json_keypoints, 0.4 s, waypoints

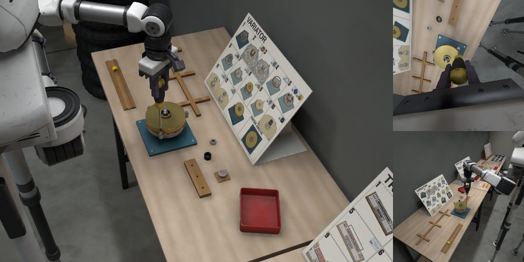R 536 149 1095, 0 0 -100, -83 -55 0, 31. Base. Camera 248 -831 1982, 26 64 -72, 93 -36 3
{"arm": {"points": [536.0, 149.1, 1214.9, 557.3, 162.6, 1094.8, 514.8, 134.6, 1094.9]}, "base": [0.0, 0.0, 0.000]}

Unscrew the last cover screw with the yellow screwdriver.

{"arm": {"points": [533.0, 150.1, 1216.7, 542.3, 146.6, 1096.7, 523.1, 153.1, 1096.7]}, "base": [0.2, 0.0, -0.001]}
